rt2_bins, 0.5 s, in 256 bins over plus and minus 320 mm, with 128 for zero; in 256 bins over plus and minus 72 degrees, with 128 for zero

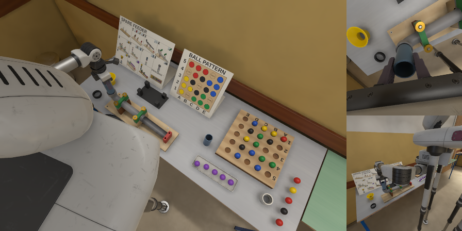R 550 272 972, 0 1 -100, -49 -87 -1, 38. Base. Camera 129 -273 1770, 42 18 -89, 37 -93 -1

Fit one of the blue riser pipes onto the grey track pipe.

0 128 128 123 128 128 128 254 128 128 128
